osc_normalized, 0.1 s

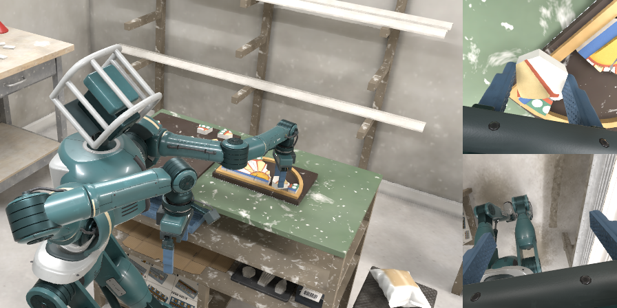R 321 -265 1137, 0 0 -100, 0 -100 0, 110. L 496 493 905, 0 0 -100, -33 94 0, 53. Base. Camera 574 -1205 1965, -13 86 -50, 98 20 8

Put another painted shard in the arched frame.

[0.000, 0.000, 0.000, 0.000, 0.000, 0.000, -1.00, 0.000, 0.000, 0.000, 0.000, 0.000, 0.000, 0.20, -0.021, 0.093, 0.000]
